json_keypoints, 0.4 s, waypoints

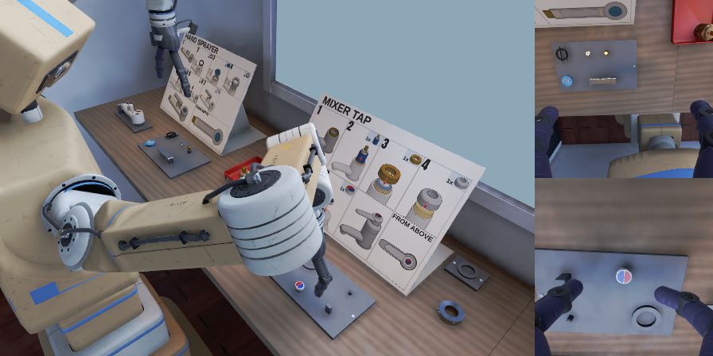R 340 -404 57, 0 0 -100, 0 100 0, 69, tips 0 -49 146, 0 37 139. L 382 147 271, 0 0 -100, 0 -100 0, 126, tips 0 75 146, 0 -74 147. Base. Camera -17 -727 677, 50 61 -62, 77 -64 0
{"right": {"points": [340.1, -404.1, 177.4, 339.9, -448.6, 57.3, 339.7, -359.2, 57.5], "thumb": [0.0, -49.1, 146.1], "index": [0.0, 36.9, 139.1]}, "left": {"points": [382.2, 146.9, 390.7, 382.0, 74.1, 270.6, 382.0, 220.2, 270.8], "thumb": [0.0, 74.6, 146.0], "index": [0.0, -74.1, 146.5]}, "base": [0.0, 0.0, 0.000]}

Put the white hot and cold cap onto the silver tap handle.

{"right": {"points": [341.5, -403.5, 160.6, 341.5, -434.4, 40.6, 341.3, -372.4, 40.6], "thumb": [0.0, -33.6, 132.9], "index": [0.0, 23.5, 130.7]}, "left": {"points": [382.4, 147.0, 390.7, 382.1, 74.0, 270.7, 382.1, 220.1, 270.7]}, "base": [0.1, -0.2, 0.000]}
